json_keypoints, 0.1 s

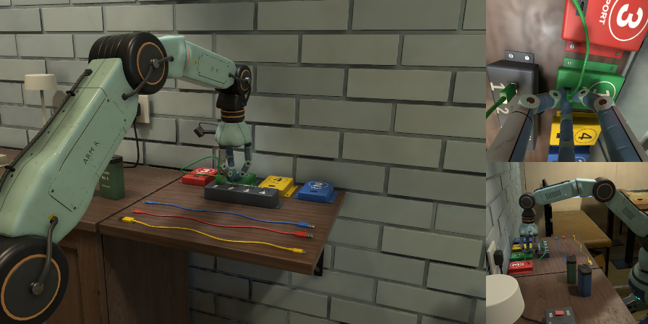R 604 -147 838, 8 0 -100, 87 -49 7, 3, tips 0 -9 147, 7 9 147, -8 4 147. Base. Camera -418 -411 1159, 94 22 -26, 23 -97 1
{"arm": {"points": [593.5, -147.6, 957.3, 593.3, -141.7, 836.8, 613.8, -153.1, 838.5], "thumb": [0.0, -9.0, 146.6], "index": [6.8, 8.5, 147.2], "middle": [-8.4, 3.9, 147.0]}, "base": [0.0, 0.0, 0.000]}

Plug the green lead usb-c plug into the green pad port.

{"arm": {"points": [600.9, -147.5, 958.6, 595.6, -142.3, 838.4, 612.9, -152.3, 838.9], "thumb": [0.0, -8.8, 146.6], "index": [7.3, 4.6, 146.7], "middle": [-4.3, 2.2, 146.7]}, "base": [-0.1, 0.1, 0.000]}
